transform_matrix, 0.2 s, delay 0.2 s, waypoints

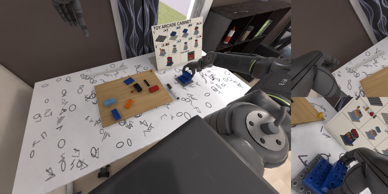R 420 -593 761, -1 2 -100, 100 -2 -1, 57, tips 12 5 105, 20 74 105, 5 74 105, -8 35 47, -18 35 43. L 562 -82 1120, 0 0 -100, -100 0 0, 81, tips 13 10 103, 18 -89 104, 3 -90 105, -11 -90 102, -24 -88 86. Base. Head -33 55. Camera 114 -43 1280, 48 -32 -82, -55 -84 0
right matrix: 0.022 1.000 -0.008 0.420 1.000 -0.022 0.020 -0.593 0.020 -0.008 -1.000 0.761; gripper: 0.057; thumb: 0.012 0.005 0.105; index: 0.020 0.074 0.105; middle: 0.005 0.074 0.105; ring: -0.008 0.035 0.047; little: -0.018 0.035 0.043
left matrix: 0.001 -1.000 -0.003 0.562 -1.000 -0.001 0.003 -0.082 -0.003 0.003 -1.000 1.120; gripper: 0.081; thumb: 0.013 0.010 0.103; index: 0.018 -0.089 0.104; middle: 0.003 -0.090 0.105; ring: -0.011 -0.090 0.102; little: -0.024 -0.088 0.086
base: 0.000 0.000 0.000
head: -0.580 0.953

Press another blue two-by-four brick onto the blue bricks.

right matrix: 0.040 0.999 -0.009 0.419 0.999 -0.040 0.021 -0.595 0.021 -0.010 -1.000 0.757; gripper: 0.043; thumb: 0.016 0.048 0.093; index: 0.018 0.051 0.102; middle: 0.004 0.051 0.099; ring: -0.009 0.035 0.048
left matrix: 0.001 -1.000 -0.002 0.563 -1.000 -0.001 0.002 -0.082 -0.002 0.002 -1.000 1.120
